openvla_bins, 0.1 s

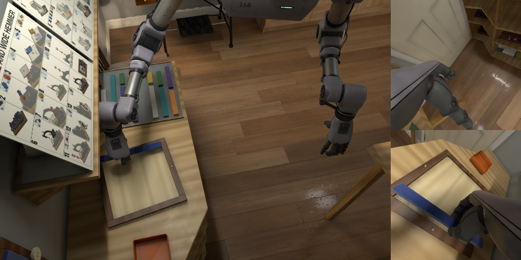R -282 92 1179, -16 31 94, 32 91 -25, 21, tips 15 28 125, 22 64 126, 5 64 125, -12 41 60, -27 38 54. L 500 29 1138, 8 21 97, 12 -97 20, 96, tips 15 12 123, 26 -105 124, 5 -106 125, -16 -106 122, -40 -102 103. Base. Camera 1881, -3 -57 -82

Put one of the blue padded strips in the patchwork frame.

127 130 130 129 131 126 16 128 128 128 128 128 128 128 128 128 128 128 128 128 128 128 128 128 128 128 128 128 255 128 128 128 128 128 128 128 128 128 128 128 128 128 128 128 128 128 128
